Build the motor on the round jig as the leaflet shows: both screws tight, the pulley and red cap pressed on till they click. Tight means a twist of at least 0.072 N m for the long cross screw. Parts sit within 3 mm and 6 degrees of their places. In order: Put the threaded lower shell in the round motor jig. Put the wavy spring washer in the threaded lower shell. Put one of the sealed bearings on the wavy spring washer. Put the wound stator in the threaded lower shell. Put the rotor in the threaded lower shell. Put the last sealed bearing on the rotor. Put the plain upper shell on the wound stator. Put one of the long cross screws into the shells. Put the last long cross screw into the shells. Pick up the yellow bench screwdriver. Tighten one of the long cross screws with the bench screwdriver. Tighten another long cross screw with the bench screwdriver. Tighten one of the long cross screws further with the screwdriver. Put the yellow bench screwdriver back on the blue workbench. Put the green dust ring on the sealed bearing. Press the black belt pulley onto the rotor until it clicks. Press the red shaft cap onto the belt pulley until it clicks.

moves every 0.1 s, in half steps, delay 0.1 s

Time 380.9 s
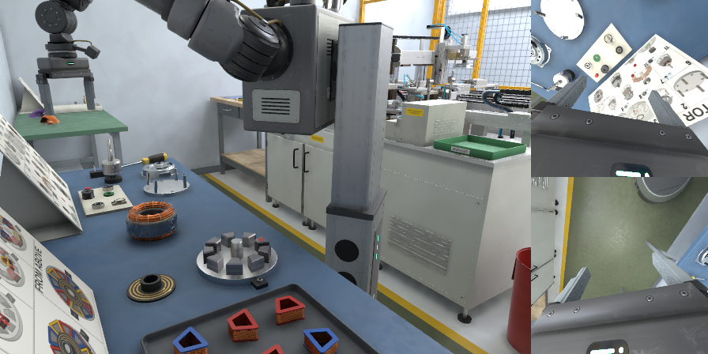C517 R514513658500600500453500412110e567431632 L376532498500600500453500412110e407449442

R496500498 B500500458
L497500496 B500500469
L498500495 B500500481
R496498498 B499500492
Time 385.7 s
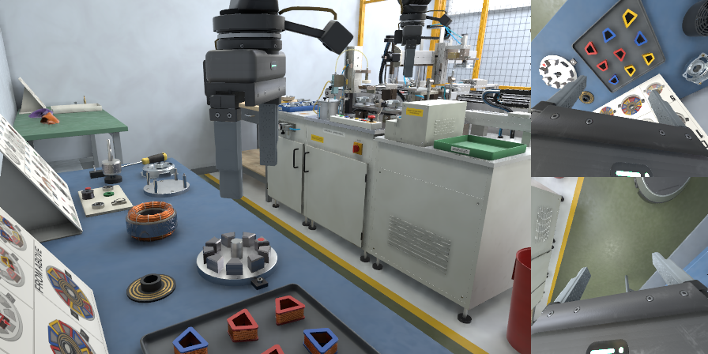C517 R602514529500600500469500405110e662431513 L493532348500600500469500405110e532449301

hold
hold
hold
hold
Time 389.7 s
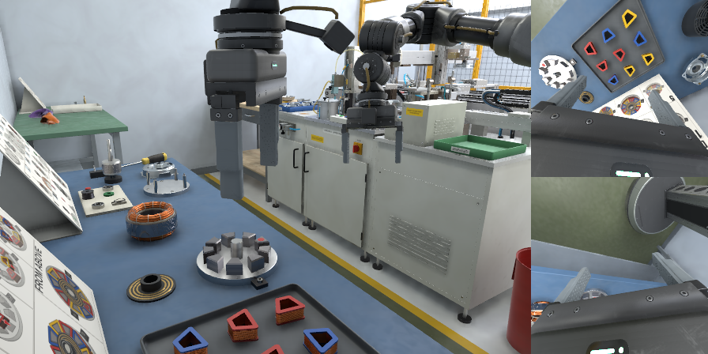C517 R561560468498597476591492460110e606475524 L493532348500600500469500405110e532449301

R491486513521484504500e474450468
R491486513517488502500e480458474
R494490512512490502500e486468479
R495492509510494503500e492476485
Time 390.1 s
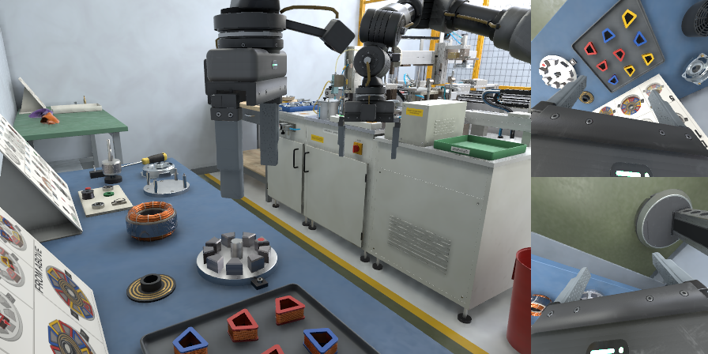C517 R559558471497599488595499468110e602467519 L493532348500600500469500405110e532448301

R499496506
hold
hold
R500498500
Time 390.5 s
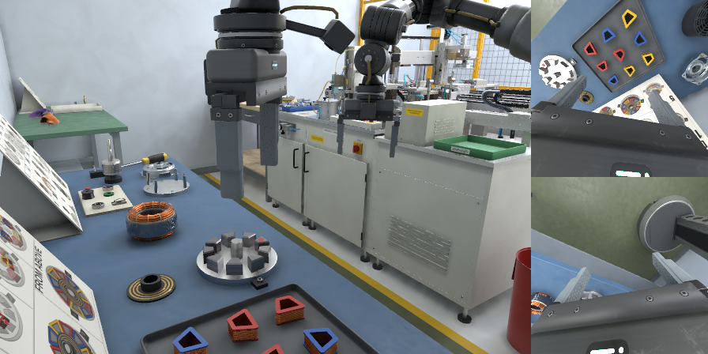C517 R559557471497599490595500469110e602465518 L493532348500600500469500405110e532449301

hold
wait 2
L504508488500518500460
L507516477500538500460
L513524462500560500460
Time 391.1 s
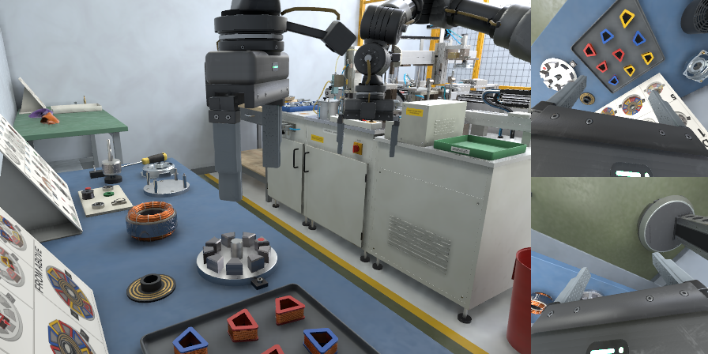C517 R559557471497599490595500469110e602465518 L494534346500600500458500409104e532449299

L517530450500574500460
L519536445500584500460
L519538442500588500460e507524443
L518536444500588500468
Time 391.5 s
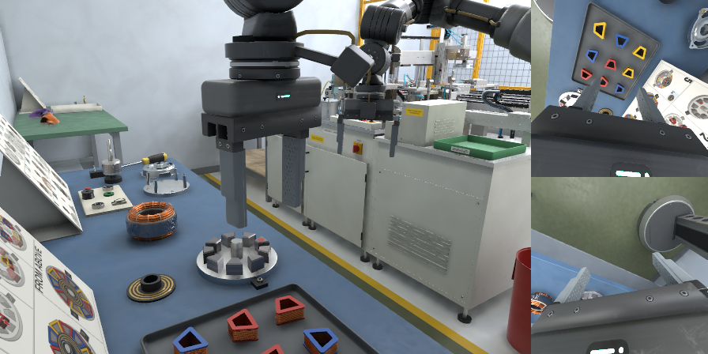C517 R559557471497599490595500469110e602465518 L497539337500600500421500439057e533451292

L518538444500588500500e509530444
L518538444500588500500e511534445
L520538443500588500500
L520536443500588500500
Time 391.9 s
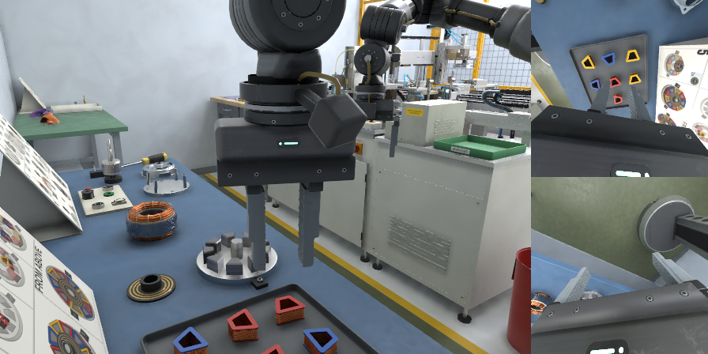C517 R559557471497599490595500469110e602465518 L501548324500600500400500504032e536458278

L519536445500590500500e515532449
L518536444499590502500e517534450
L518536444499588502500e519530454
L518538444500588500500e520536452
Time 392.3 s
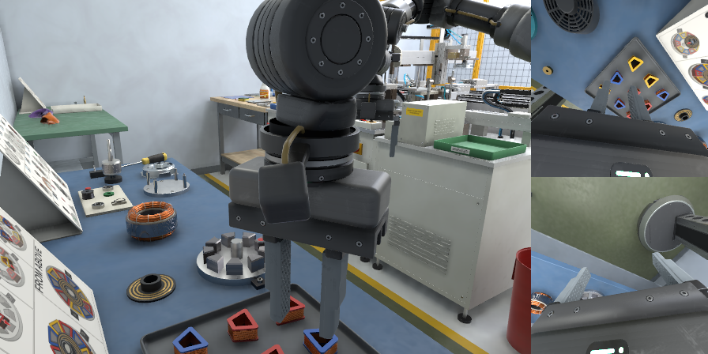C517 R559557471497599490595500469110e602465518 L504555313500600500421500561032e540464267

R500500500 L519536445500588500500e523540451
L520538443500590500500e524540454
L518536444497590501500
L517536446499588502500e526540457
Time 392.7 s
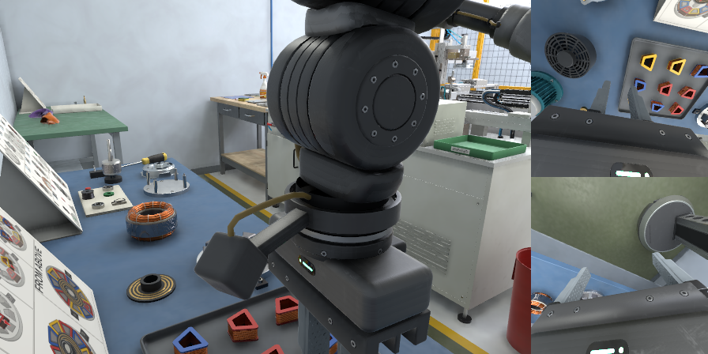C517 R558557471497599490595500469110e602465518 L508563302500600500471500596032e544472258

L517536446500588500500e529544457
L511534447500588500500e528536463
L500530448500586500500
L478528446500570500500e510528485
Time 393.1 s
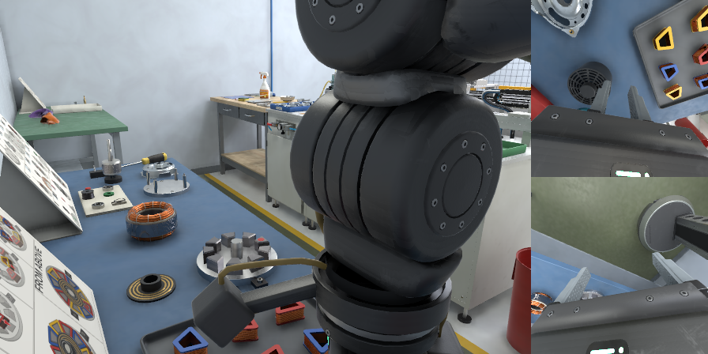C517 R559557471497599490595500469110e602465518 L510569292500600500524500597032e549478252

L454526445500548500500e496524498
L426522448499524502500e477514518
L407522454e459516535
L406532465e448522548
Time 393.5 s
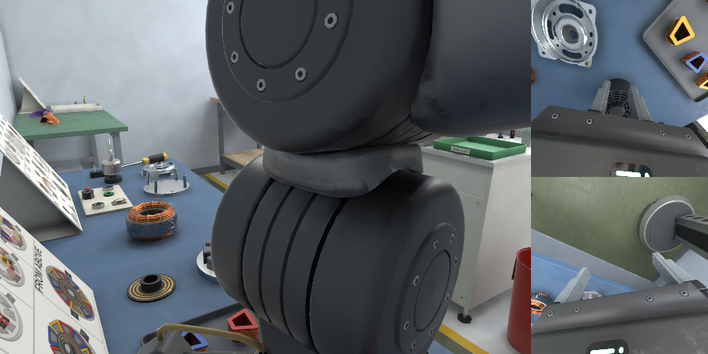C517 R559557471496599490595500469110e602465518 L500574281500600500551500586032e549482251

L416548470e447538551
L435554478499500502500e458536542
L458548485e470536532
L479528493e485522515
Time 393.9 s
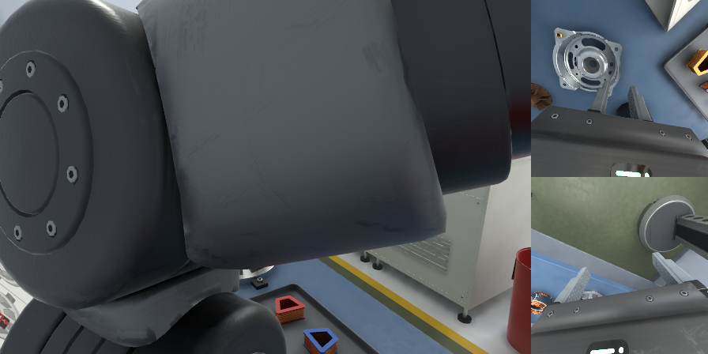C517 R558557471497599490595500469110e602465518 L484584275501600500551500586032e538490261

Le495510504
hold
hold
hold
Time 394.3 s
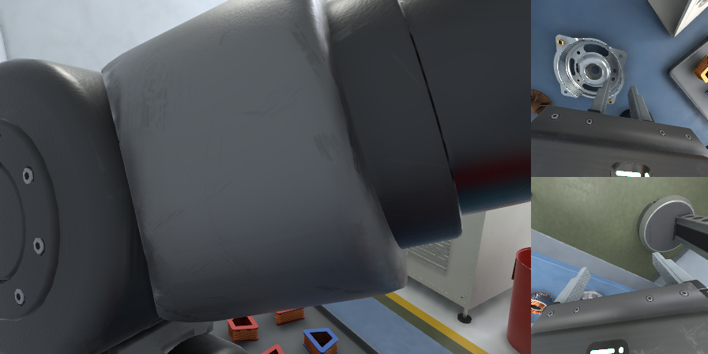C517 R559557471497599490595500469110e601465518 L483586275500600500551500586032e537491262

hold
hold
L500500500
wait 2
L499516502
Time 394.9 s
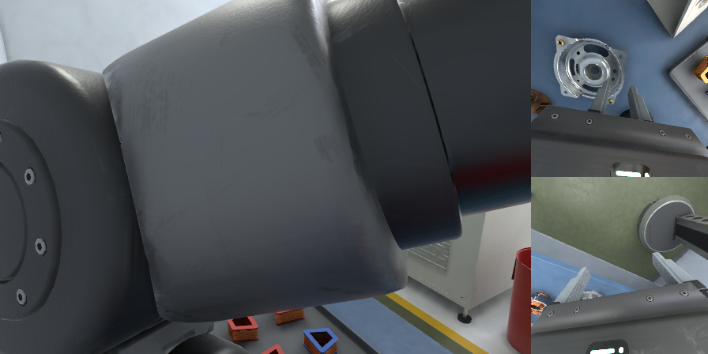C517 R559557471497599490595500469110e601465518 L483586275500600500551500586032e537491262

L496534503
L496542503
L496538503
L497524501
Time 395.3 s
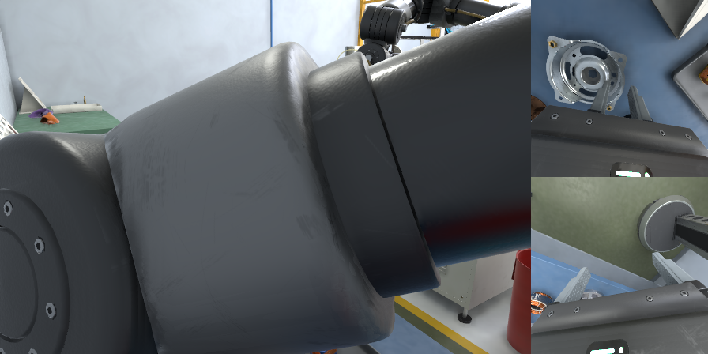C517 R559557471497599490595500469110e601465518 L482591276500600500551500586032e536494263

L500510500500500500500
hold
hold
L500500500500500500468
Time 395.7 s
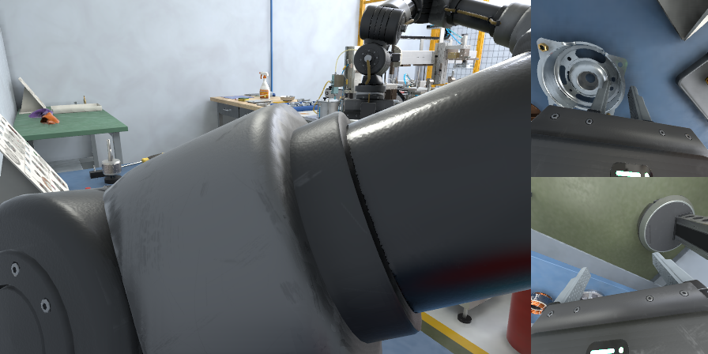C517 R559557471497599490595500469110e601465518 L482594276500600500551500586032e535496264

hold
hold
hold
hold
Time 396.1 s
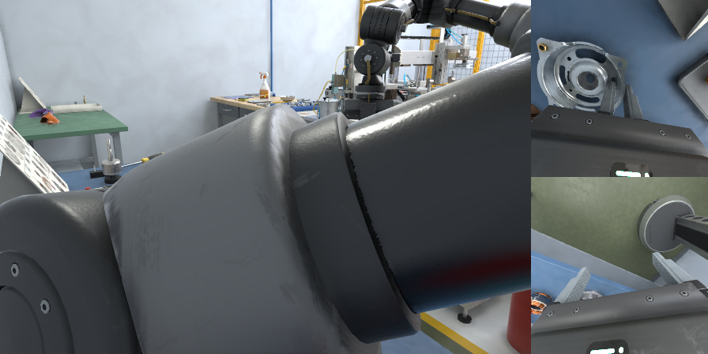C517 R558557471497599490595500469110e601465518 L482594276500600500551500586008e535496264

hold
hold
hold
R513488509508500497500 L502472501
R528476516513500496500 L508442502
